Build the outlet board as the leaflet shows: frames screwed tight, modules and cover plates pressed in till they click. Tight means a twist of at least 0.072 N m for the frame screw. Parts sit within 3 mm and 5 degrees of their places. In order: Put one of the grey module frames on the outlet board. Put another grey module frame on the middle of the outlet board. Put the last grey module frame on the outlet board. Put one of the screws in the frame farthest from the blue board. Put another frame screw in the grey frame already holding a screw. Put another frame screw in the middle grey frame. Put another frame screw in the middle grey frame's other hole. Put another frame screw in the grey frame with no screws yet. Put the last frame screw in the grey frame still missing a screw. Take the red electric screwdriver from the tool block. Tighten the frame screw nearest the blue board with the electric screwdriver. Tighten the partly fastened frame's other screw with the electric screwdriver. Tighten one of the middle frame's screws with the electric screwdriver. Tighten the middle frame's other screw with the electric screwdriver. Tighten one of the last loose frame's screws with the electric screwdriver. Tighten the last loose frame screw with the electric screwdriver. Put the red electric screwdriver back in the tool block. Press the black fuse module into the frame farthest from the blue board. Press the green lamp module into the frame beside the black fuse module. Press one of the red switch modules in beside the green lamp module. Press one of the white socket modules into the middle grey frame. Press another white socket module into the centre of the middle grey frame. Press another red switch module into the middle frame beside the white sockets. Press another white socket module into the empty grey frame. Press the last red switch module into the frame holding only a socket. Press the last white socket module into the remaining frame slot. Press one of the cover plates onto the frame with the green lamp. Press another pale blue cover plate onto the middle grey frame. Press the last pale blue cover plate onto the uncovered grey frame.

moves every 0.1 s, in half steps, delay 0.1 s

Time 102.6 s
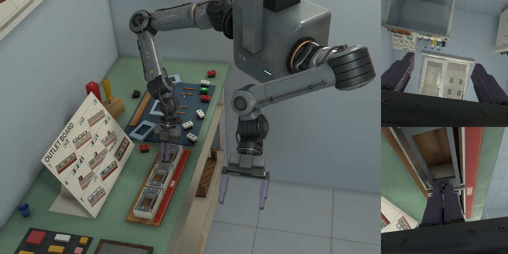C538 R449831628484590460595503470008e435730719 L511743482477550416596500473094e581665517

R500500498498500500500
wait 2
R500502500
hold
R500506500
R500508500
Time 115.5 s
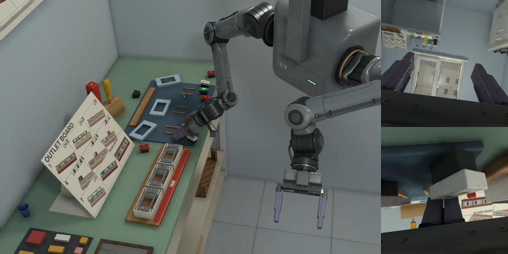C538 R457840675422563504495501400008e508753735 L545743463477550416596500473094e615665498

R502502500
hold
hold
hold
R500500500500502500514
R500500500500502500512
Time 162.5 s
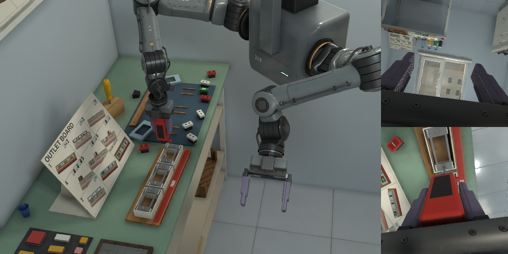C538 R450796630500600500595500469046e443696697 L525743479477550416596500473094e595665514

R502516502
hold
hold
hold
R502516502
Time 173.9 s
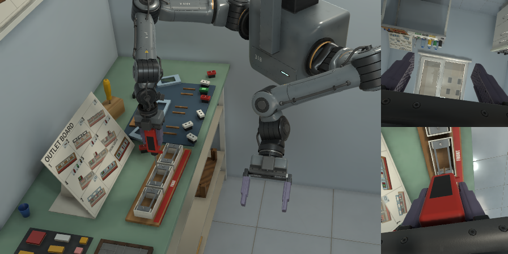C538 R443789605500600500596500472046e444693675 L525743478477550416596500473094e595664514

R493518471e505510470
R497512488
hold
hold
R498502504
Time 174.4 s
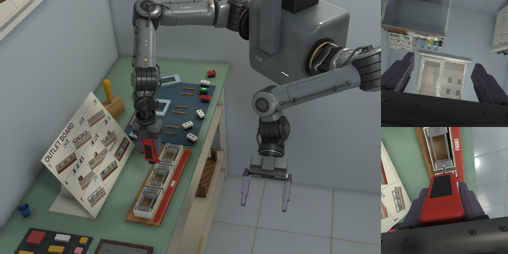C538 R441792599500600499595500470046e445695667 L525743479477550416596500473094e595665514

R498504504502502498500
R500506502
R500506500500500500500
R500506500
R500504500
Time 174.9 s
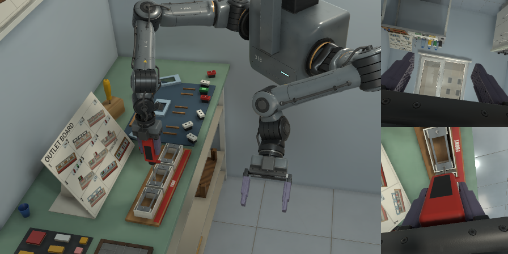C538 R441794599500600500595500469046e445696667 L525743479477550416596500473094e595665514

R498504498
R498504500
R500506500
R500508500
R502510502
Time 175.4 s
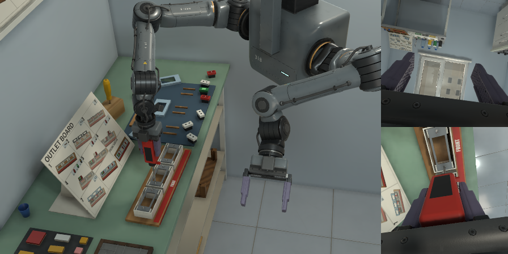C538 R441796599500600500595500469046e445697667 L525743479477550416596500473094e595665514

R504512502
hold
R502514502
hold
R504514502
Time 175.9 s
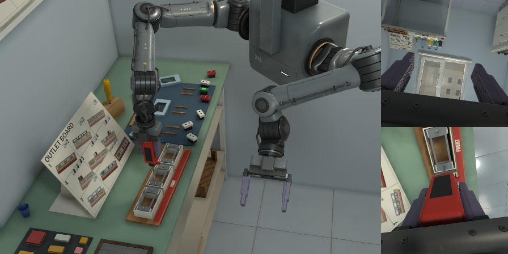C538 R441796599501600500595499469046e445697667 L525743478477550416596500473094e595665514

hold
R502516502
R502516502
hold
hold
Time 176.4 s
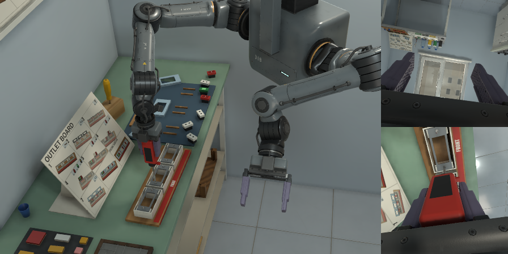C538 R441796599501600500595499469046e445697667 L525743478477550416596500473094e595665514

R504516502
hold
hold
hold
R502516502
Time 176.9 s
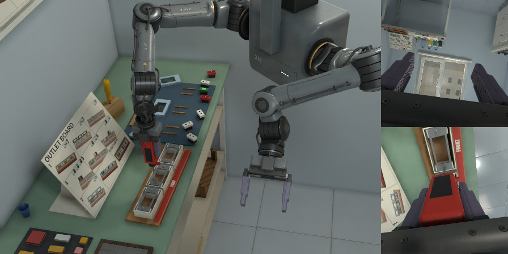C538 R441796599500600500595500469046e445697667 L525743479477550416596500473094e595665514

hold
hold
hold
R504516502
hold
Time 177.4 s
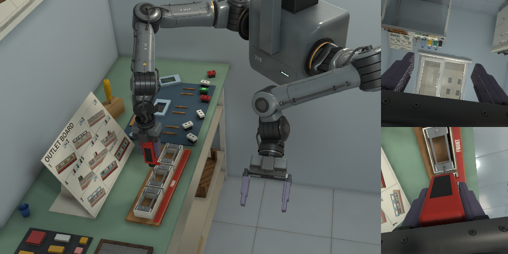C538 R441796599501600500595499469046e445698667 L525743478477550416596500473094e595665514

R504516502
hold
R504516502
hold
R504516502
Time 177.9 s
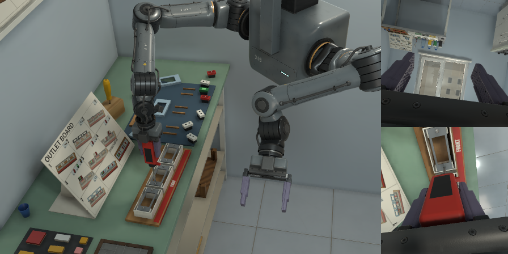C538 R441797599500600500595500469046e445698667 L525743479477550416596500473094e595665514

hold
hold
hold
hold
hold
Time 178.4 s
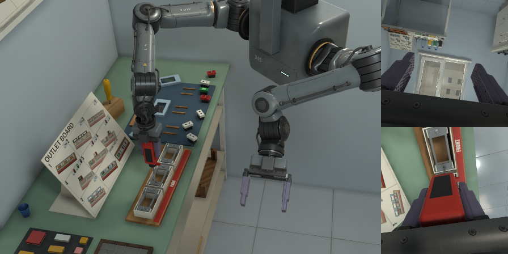C538 R441797599500600500595500469046e445698667 L525743479477550416596500473094e595665514

hold
hold
hold
hold
hold
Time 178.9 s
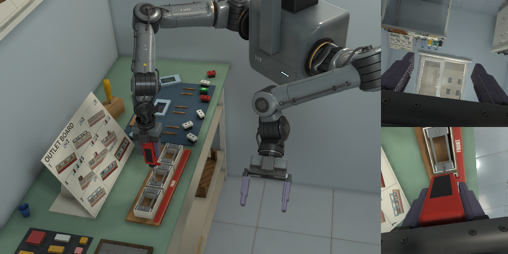C538 R441797599500600500596500471046e445698667 L525743478477550416596500473094e595665514

hold
hold
hold
R502506502
R502500500
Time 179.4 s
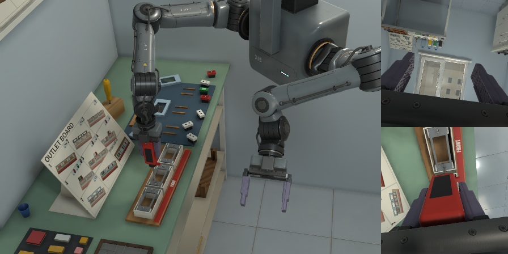C538 R441797599500600500596500471046e445698667 L525743478477550416596500473094e595665514

R502498500500496500500
R500496500500490500500
R500494500500486500500
R500490500500486498500
R500488500
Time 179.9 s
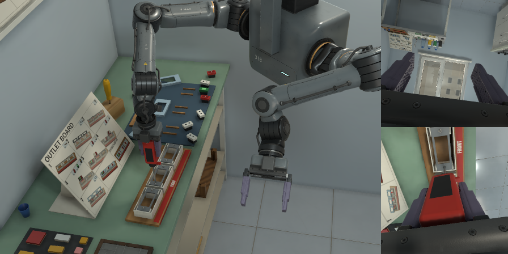C538 R441796599500600500598500479046e445697667 L525743479477550416596500473094e595665514

R498484498
R495474493
R491466485500504502500
R489474469500512502500
R488490457500518500500
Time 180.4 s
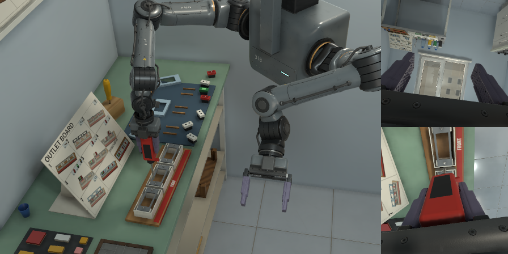C538 R440790597500600500598500478046e446694666 L525743479477550416596500473094e595665514

R492506463500514500500e509506465
R494514479500508502500e506506477
R495510491e503504490
R498502498e500502498
Re500498502
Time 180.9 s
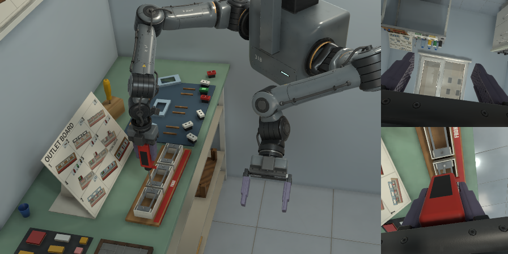C538 R438792590500600500595500470046e448696658 L525743479477550416596500473094e595665514

hold
hold
R500502500498500498500
R500508500
R500510502
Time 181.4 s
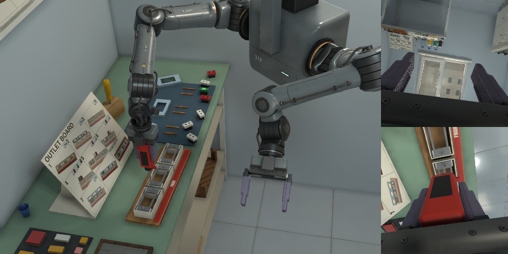C538 R438793590500600499595499470046e448696659 L525743479477550416596500473094e595665514

R500508500
R500506500
R500504498
R500504498
R500506500
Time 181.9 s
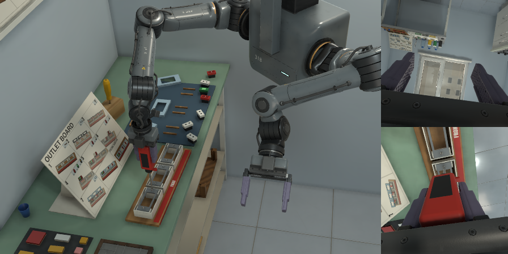C538 R438795590500600499595499470046e447698659 L525743479477550416596500473094e595665514

R500508502
R502510500
R504512500
R504514502
hold
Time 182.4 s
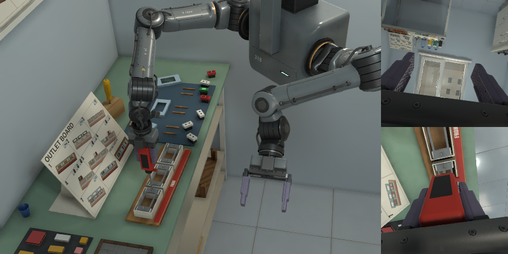C538 R438796590500600500595500470046e447698658 L525743479477550416596500473094e595665514

hold
R504516502
hold
R504516500
hold
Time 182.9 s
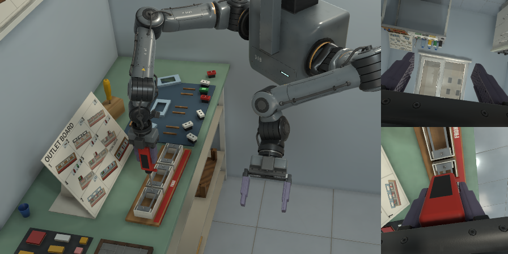C538 R438796590500600499595500470046e447698659 L525743478477550416596500473094e595665514

hold
hold
R504516502
hold
hold
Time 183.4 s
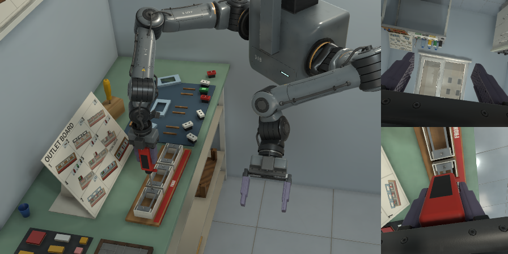C538 R438796590500600500595500470046e447699658 L525743478477550416596500473094e595665514

hold
R504516500
hold
R504516502
R504516502
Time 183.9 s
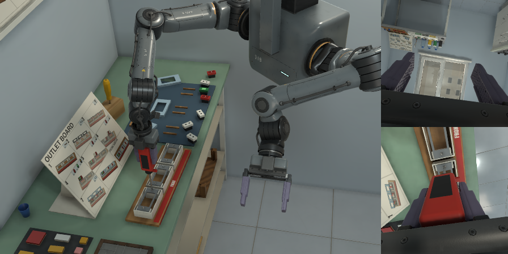C538 R438796590500600500595500470046e447699658 L525743478477550416596500473094e595665514

hold
R504516500
R504518500
hold
hold
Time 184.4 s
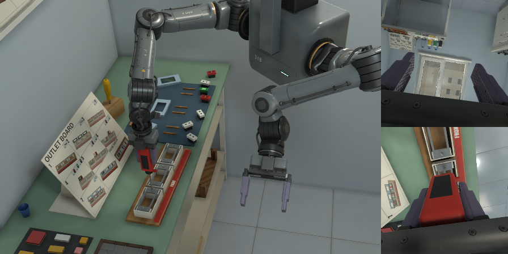C538 R438797590500600500595500470046e447699658 L525743479477550416596500473094e595665514

hold
hold
hold
hold
hold
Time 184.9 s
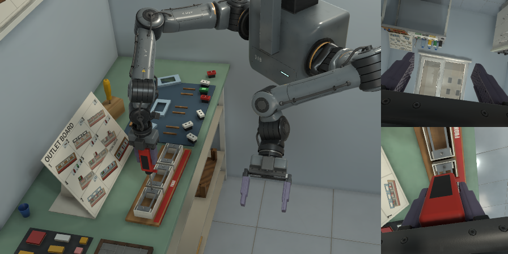C538 R438797590500600500596500470046e447699658 L525743479477550416596500473094e595665514

hold
hold
hold
hold
hold
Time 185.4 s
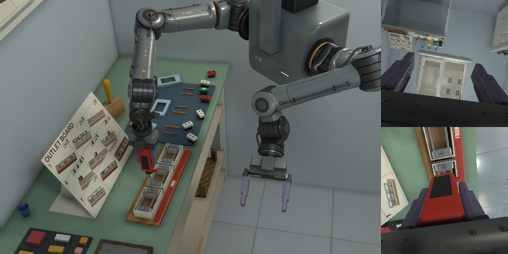C538 R438797590500600500596500472046e447699658 L525743479477550416596500473094e595665514

hold
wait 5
R504514502
R504506500
R502500500498502498500
R502496500498494498500
